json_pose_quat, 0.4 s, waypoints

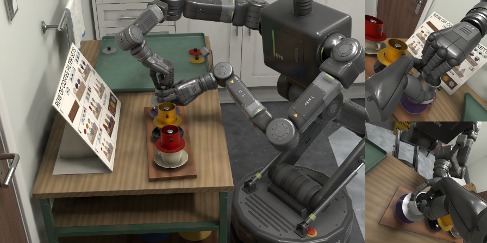R 503 -201 143, 0 -1 -100, -81 59 0, 4, tips 14 32 124, 16 59 125, 6 43 71, -9 40 63, -21 39 57. L 504 -199 120, 40 -82 -41, -90 -44 0, 50, tips 15 -13 124, 25 -78 125, 6 -78 125, -10 -43 56, -22 -42 51. Base. Camera 1378 1208 1099, -47 -69 -56, -82 57 -2
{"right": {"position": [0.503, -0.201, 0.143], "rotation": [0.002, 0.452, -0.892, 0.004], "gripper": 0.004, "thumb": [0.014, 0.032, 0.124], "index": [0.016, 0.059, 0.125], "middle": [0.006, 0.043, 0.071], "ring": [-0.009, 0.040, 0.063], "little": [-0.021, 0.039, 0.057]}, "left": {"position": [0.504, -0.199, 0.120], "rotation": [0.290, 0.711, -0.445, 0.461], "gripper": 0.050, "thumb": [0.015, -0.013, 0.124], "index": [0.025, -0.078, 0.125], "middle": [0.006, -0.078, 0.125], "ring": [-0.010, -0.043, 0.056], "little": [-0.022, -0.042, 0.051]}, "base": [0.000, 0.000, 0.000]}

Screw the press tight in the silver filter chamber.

{"right": {"position": [0.502, -0.201, 0.144], "rotation": [-0.002, -0.006, -1.000, 0.000], "gripper": 0.000, "thumb": [0.016, 0.044, 0.121], "index": [0.018, 0.047, 0.120], "middle": [0.006, 0.044, 0.066], "ring": [-0.010, 0.040, 0.059], "little": [-0.021, 0.040, 0.053]}, "left": {"rotation": [0.289, 0.710, -0.445, 0.462], "gripper": 0.036, "thumb": [0.016, -0.042, 0.118], "index": [0.023, -0.063, 0.123], "middle": [0.006, -0.065, 0.122], "ring": [-0.010, -0.044, 0.056]}}
